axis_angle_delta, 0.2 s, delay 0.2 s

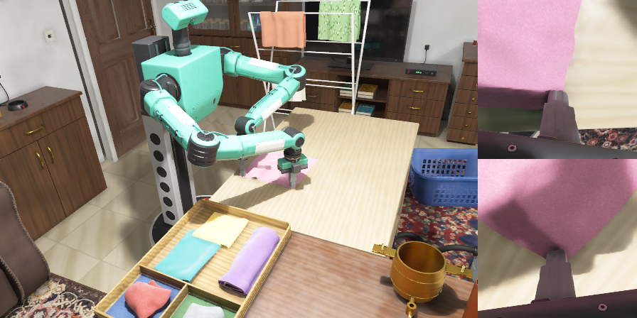R 615 -128 796, 0 0 -100, 70 72 0, 0. L 390 -133 795, 0 -25 -97, 1 -97 25, 0. Base. Camera 1078 -1316 1668, -44 74 -51, 88 48 -7

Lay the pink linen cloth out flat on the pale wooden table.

right position: 0.1 -0.1 -0.2; rotation: 0.53 0.84 0.04 0.1
left position: 0.0 0.0 0.0
base: 0.0 0.0 0.0
